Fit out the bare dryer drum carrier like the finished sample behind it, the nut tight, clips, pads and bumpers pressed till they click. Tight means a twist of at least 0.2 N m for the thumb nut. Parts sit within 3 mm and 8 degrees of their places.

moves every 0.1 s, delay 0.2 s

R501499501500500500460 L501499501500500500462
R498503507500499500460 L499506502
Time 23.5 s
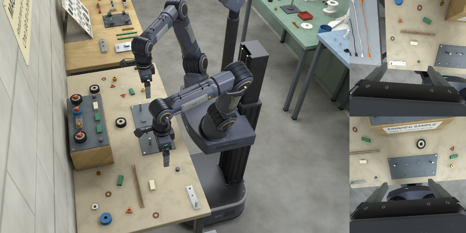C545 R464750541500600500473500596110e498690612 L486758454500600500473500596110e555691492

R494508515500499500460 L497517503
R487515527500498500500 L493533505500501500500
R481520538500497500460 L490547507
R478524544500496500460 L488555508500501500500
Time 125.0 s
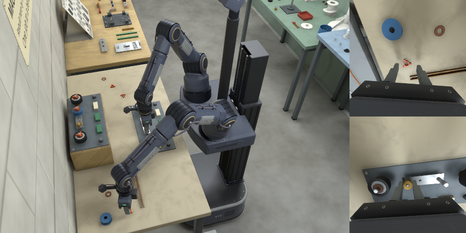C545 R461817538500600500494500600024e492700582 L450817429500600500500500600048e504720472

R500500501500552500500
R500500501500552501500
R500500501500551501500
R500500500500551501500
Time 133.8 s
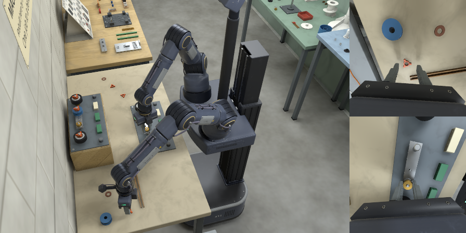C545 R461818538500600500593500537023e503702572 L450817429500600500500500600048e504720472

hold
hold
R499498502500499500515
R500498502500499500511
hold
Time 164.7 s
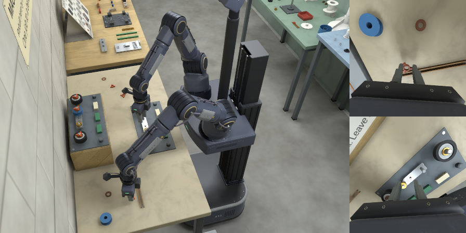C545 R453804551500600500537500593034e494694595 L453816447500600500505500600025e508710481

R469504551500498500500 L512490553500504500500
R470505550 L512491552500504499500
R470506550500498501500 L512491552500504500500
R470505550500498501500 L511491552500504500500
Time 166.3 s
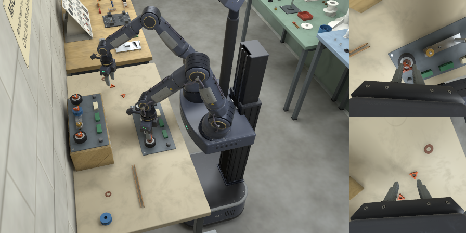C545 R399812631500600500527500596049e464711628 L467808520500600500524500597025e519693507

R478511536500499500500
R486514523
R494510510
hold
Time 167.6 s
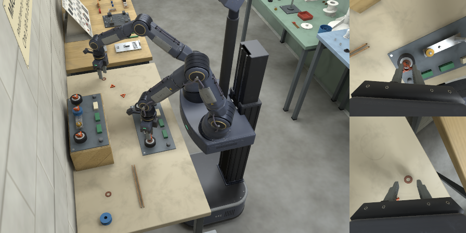C545 R387818649500600500525500597049e456723634 L467809520500600500525500597025e519693507

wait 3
R501506501 L501501499500497500500
R501513502 L501504499500494500500
R501516501 L500507499
R501513500501499501500 L501508500
R501508500
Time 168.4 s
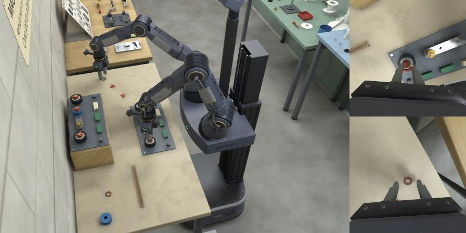C545 R387822650500600500525500597049e454725635 L467810520500600500520500598025e518693507

R501505500500500500500 L502501499
hold
R502500499 L501500499
hold
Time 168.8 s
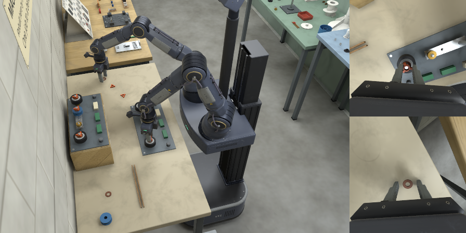C545 R387825650500600500524500597049e453726635 L467811520500600500520500598025e517694508

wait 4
R502500500
hold
hold
L501502499
R502499500 L501505499
L502507500
L502507500
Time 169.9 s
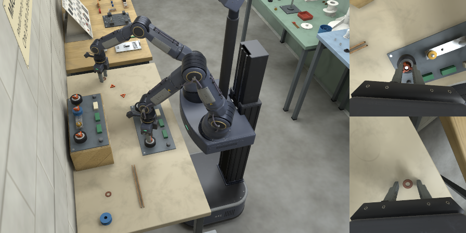C545 R387825650500600500524500597049e454726635 L467812520500600500520500598025e516694508

hold
R500499499 L502504499
hold
hold
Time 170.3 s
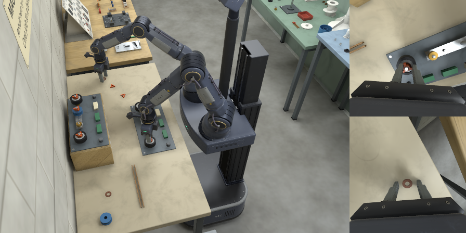C545 R388825650500600500524500597049e453726635 L467813520500600500520500598025e515694508

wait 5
L502501499
L502499499500500500500
L502498499
hold
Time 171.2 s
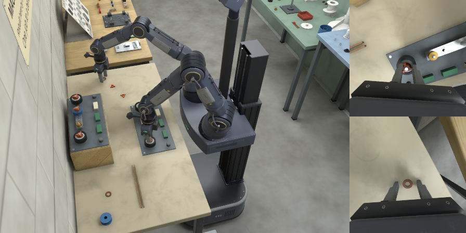C545 R387825650500600500524500597049e453726635 L467813520500600500519500598025e516694508

hold
L502499499
R501499499500500500460 L502499499500500500514
R501499499500500500460 L502500499500500500510
R501499499500500501460
hold
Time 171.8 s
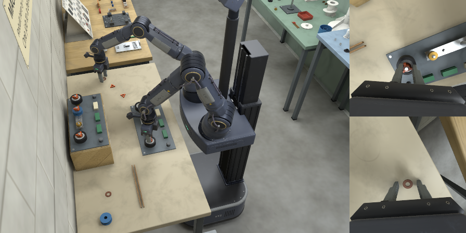C545 R387825650500600500524500597049e453726635 L467813520500600500519500598025e516694508

R501499500500500500460
R501499500500500500472 L500499500
hold
hold
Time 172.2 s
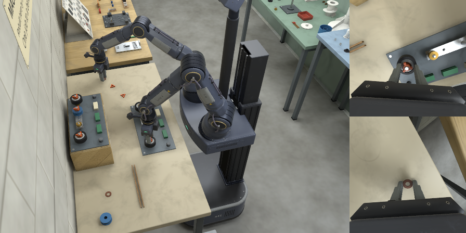C545 R387825650500600500524500597027e454726635 L467814520500600500519500598035e516694508

hold
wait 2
R504490496 L501489498
R508481491 L499479493500499500500
R518479479 L492476477500497501500
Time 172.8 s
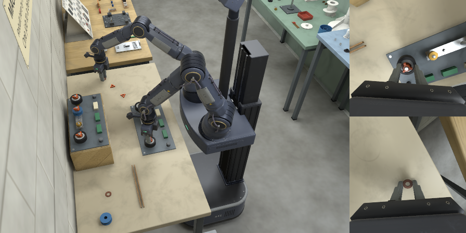C545 R388824649500600500524500597027e454725635 L467812520500600500519500598035e517694507

R529484467 L485482460500496501536
R534487460 L481491450500496501500
R535488458 L479498448500496501500
R536489459500500499500 L479502447500496501500
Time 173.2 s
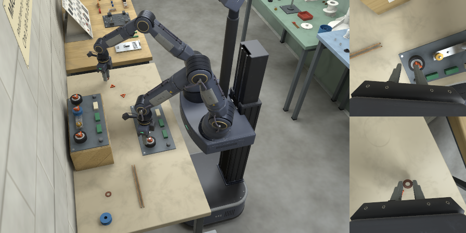C545 R397817638499600500524500597027e462713630 L461805506499600500515500599038e520693502

R536490459 L479504447500496501500
R536490460 L480504447500496502500
R535490459 L480504448500495502500
R536489458e524482484 L479504446500495501500
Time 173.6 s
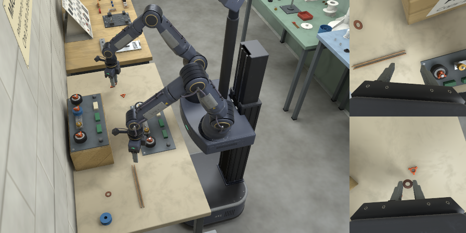C545 R412813622500600500524500597027e472703624 L453806485498600501509500600071e515698495

R536489459 L479504447500496501500
R535490460 L479504447499496502500
R535490460 L479504449499496502500
R536490459 L479504448499496501500
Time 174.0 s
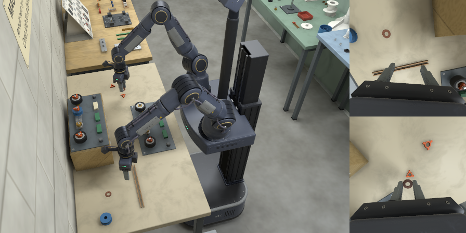C545 R427809605500600500524500597027e482696619 L445808462496600501503499600071e508706487

R535490460 L479504449500496501500
R535490460 L479503448500495502500
R534493462 L479504448500495502500
R527500470 L480504450499496501500
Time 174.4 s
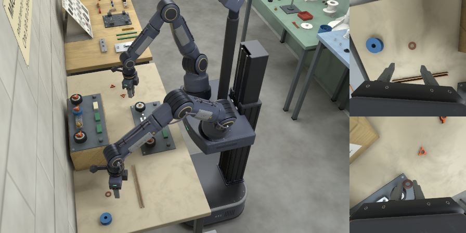C545 R441805589500600500524500597027e491692615 L436810441495600501497499600071e500719478

R517506481 L481505454499496501500
R509506491 L484509464499497502500
L489513475499498502500
R502500500 L495510487
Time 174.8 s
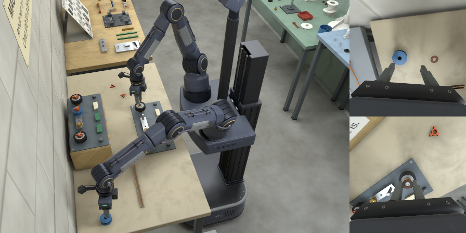C545 R449806579500600500524500597027e494691611 L429813421494600500491499600071e493738469

L499503495
hold
L501498501500499500500
hold
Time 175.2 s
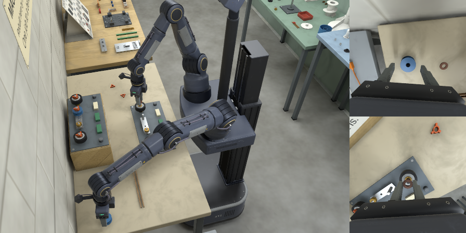C545 R450806579500600500524500597027e494691611 L427815418493600500491500600071e492745467

hold
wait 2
R501500502 L501499502
R501500503 L501498503
hold
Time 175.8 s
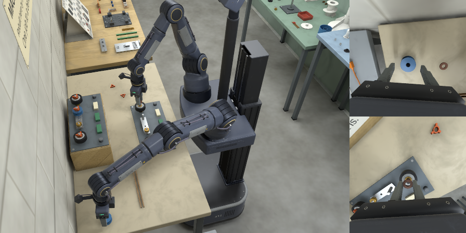C545 R450807579500600500524500597027e494691611 L427815418493600500490499599071e491745467

hold
hold
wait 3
R500502501 L500511501
R500505501 L500522501
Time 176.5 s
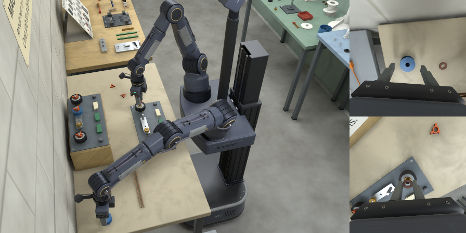C545 R450807579500600500524500597027e494691612 L427815418493600500490500599071e492745468

R500507500 L500524501
R501508500 L501516501
L501507501
R501503501
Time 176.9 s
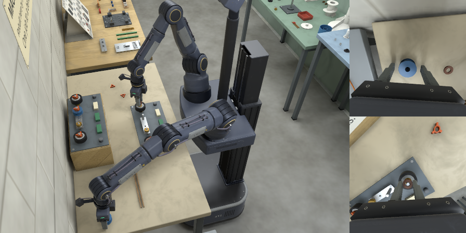C545 R449809579500600500524500597027e492692610 L427823418493600500490500599071e491748467

hold
hold
R500502501
R500505501
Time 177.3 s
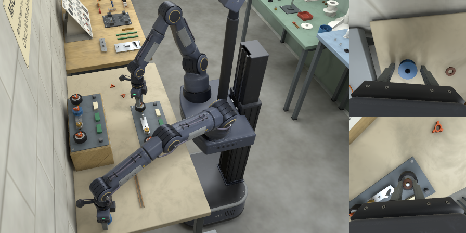C545 R450810579500600500524500597027e492692610 L427824418493600500490499599071e491749467

R500506501
R500505501
hold
hold
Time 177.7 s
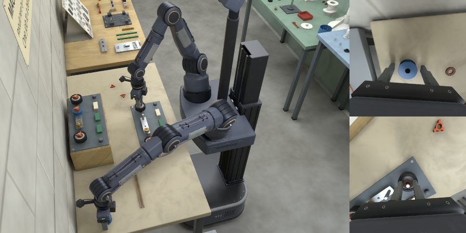C545 R450812579500600500524500597027e490693608 L427824418493600500490500599071e491749467

hold
R501500501500500501514 L501499502499500500460
R501500501500500501508 L501499502499500500460
R501500501500500500500 L501498501500500500460
hold
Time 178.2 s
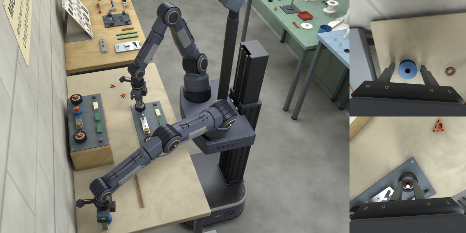C545 R449812579499600500524500597027e491693608 L427824418493600499490500599071e490748467

L501499501500500500460
L501499502500500500460
L501499501500500500490
L501499501500500500490
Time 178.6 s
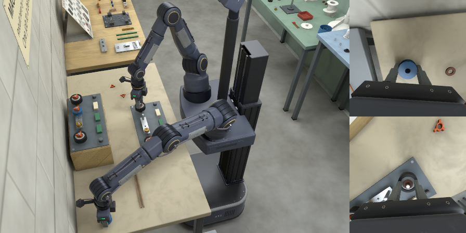C545 R449812579500600500524500597035e490693608 L427824418493600499490500599046e490748467

L501499501500500500490
hold
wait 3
R500489502500499500500 L503490506
R498479504500498500500 L505482512
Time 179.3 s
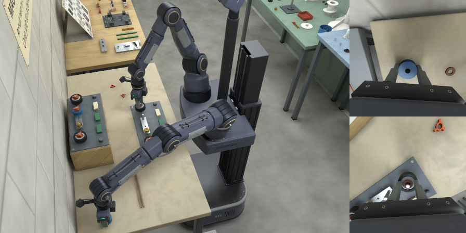C545 R450812579500600500524500597035e490693608 L427824418493600500490500599046e490749467

R489476515500494500500 L511480525
R479481528500491500513 L517486539
R471492537500489500500 L520491547
R467501541500488500500 L521492551e514454525
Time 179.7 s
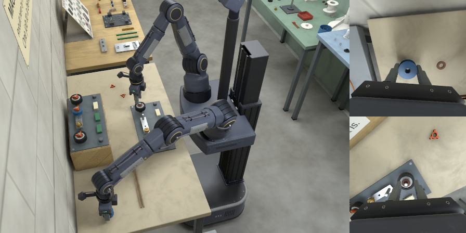C545 R445804585500600500517500599035e493691615 L431818427493600499490500599046e494733471

R465507543500487500500 L520493553
R465509544500487501500 L519493555
R465510543500487501500 L518494555
R465509543500487501500 L517493555
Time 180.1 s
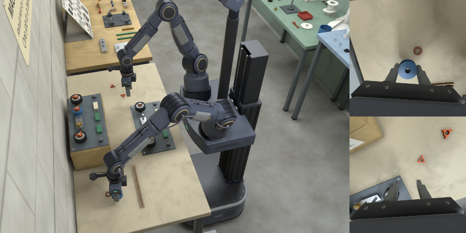C545 R430806601500600500499500600048e485694621 L438816449493600499490500599046e500715482

R466509542500488500500 L515493554
R465509544500487500500 L514493556500500500500
R466510543500487501500 L512493556
R466511543500487501500 L512493557
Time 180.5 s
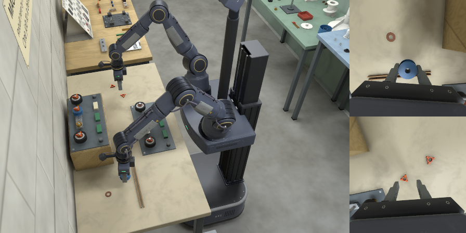C545 R416810618500600500481500598048e475701627 L443813471493600499490500599046e505705492

R473514534500489501500 L511493555
R481516523501492500500 L511494555
R491512511501495501500 L510494555
L510494555
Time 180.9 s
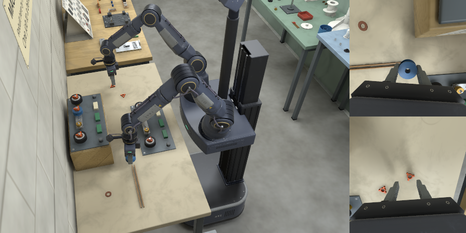C545 R404816633500600500466500594048e466710632 L447811494493600499490501599046e509699502

R501500500 L510493555
L509493556
L508494554
L509494556
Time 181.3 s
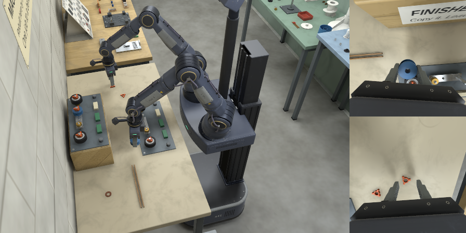C545 R403818634499600500464500593048e465710632 L450808517493600499490501599046e511696512

R501499500 L510493555
L510493555
L509494556
L508495555
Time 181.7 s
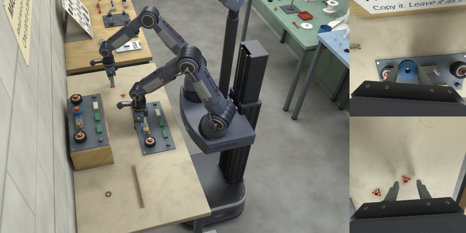C545 R403818634499600500464499593048e465710632 L453806540493600499490500599046e513694524

L508501545e501504528
L506508531
L504509516
hold
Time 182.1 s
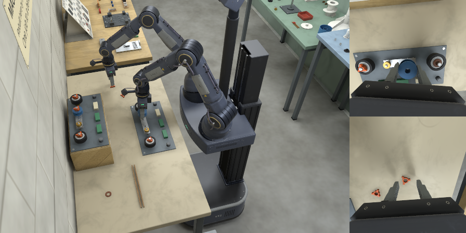C545 R403818634499600500464500593048e465711632 L455807559493600499490501599046e513696535

L501500500
hold
hold
hold
hold
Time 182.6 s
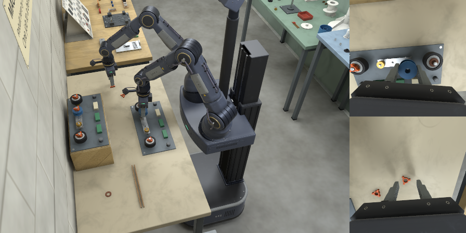C545 R403818634499600500464500593048e465711632 L455808561493600499490500599046e512696536

R501498498 L501500498
L501500497
hold
hold
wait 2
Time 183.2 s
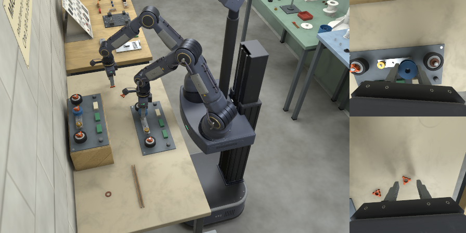C545 R403817633499600500464500593048e465711632 L455808560493600499490500599046e512696536

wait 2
R502508498500498499500 L501501500
R502517497500496499500 L500503500
R501519498 L499506500
R501513499 L500507500
L502505500
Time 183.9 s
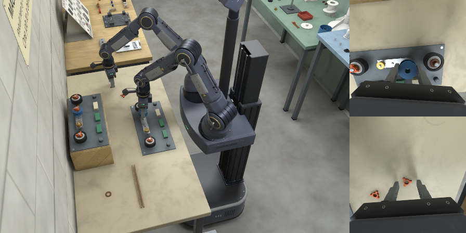C545 R403823633501600500461500592048e463713632 L455809560493600499490500599046e511697536

R502501499
hold
L501499499
L501500499
L501506499
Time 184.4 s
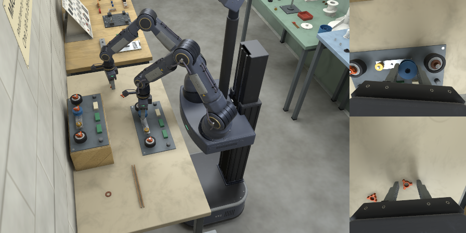C545 R403825633500600500461500592048e462714632 L455811560493600499490500599046e510698537

L501513500
L501517500
L501516499
L502512499
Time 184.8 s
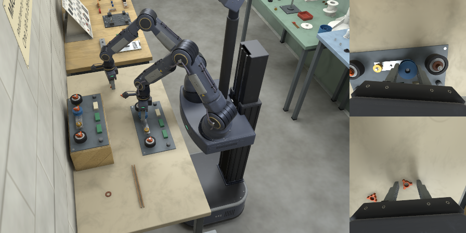C545 R403825633500600500461500592048e462714632 L455815560493600499490500599046e508699538

L501506499
L501502499
hold
hold
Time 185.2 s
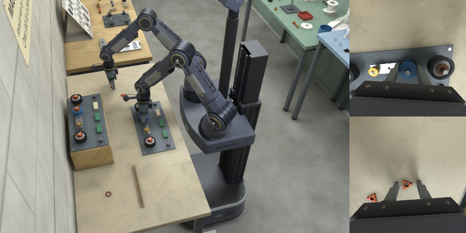C545 R403825633500600500461500592048e462714632 L455819560493600499490500599046e506701539

R501499499500500500460 L501500500500500500514
R501499499500500500460 L501500500500500500510
R501499499500500500460
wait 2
R501499500500500501466 L501499499
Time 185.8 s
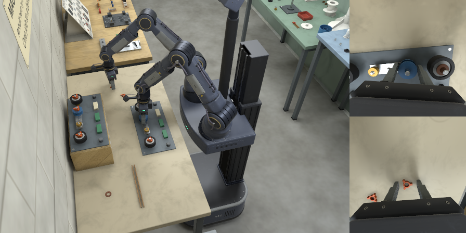C545 R403825633501600500461500592034e462714632 L455819560493600499490500599056e506701539

hold
R501498500500500500500
R501499499
R501499499
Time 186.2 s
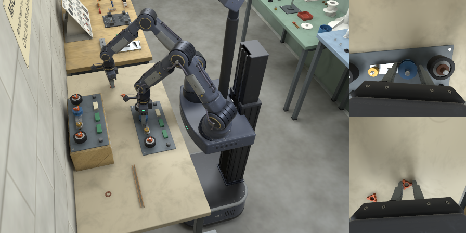C545 R403824633500600500461500592024e462714632 L455819560493600499490500599056e506701539

hold
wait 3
R503488498500502500500 L501489499
R506478494500504500500 L501476498
R515471482500508500500 L501462493
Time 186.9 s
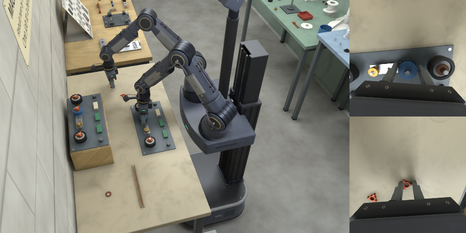C545 R403824633500600500461500592024e463713632 L455819560493600499490500599056e506700539

R526473471500511500500 L501457485
R533477462500513500500 L500465469
R536483459500513500500 L500478455500500499493
R535488459500513500500 L500492447500500498500
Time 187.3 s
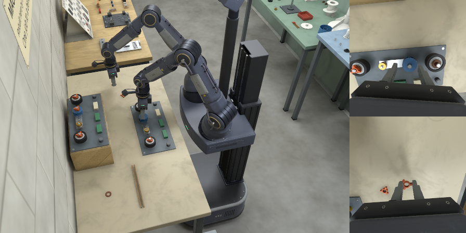C545 R410814625500600500473500596024e472704628 L455804556493600499490500599056e515694530

R536490458500513500500 L499498445
R537490458500513499500 L499503444500500499500
R537489458500513499500e522486483 L498506445
R536489458500514500500 L496507445
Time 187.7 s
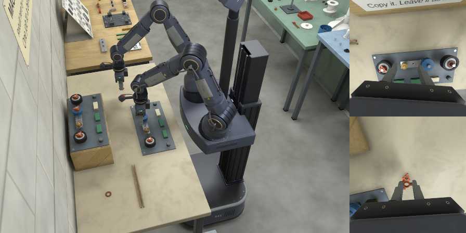C545 R425809608500600500491500600024e482696622 L455801535495600500490500599054e517693518

R536490458500514500500 L494507446500500499500
R537491459500514499500 L492507446
R535492460499513499500 L489507447
R529499469499511500500 L486508448499500499500
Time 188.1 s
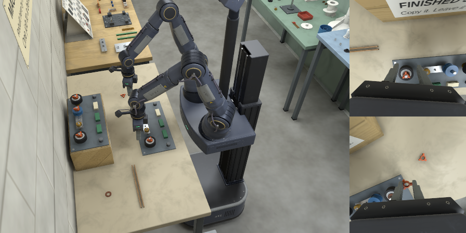C545 R439805592500600500511500599024e491692616 L453804513496600500490499599049e515695508

R520506479500508500500 L483507448
R509507490 L481507451
L479507451500500500500
L477507453500500499500
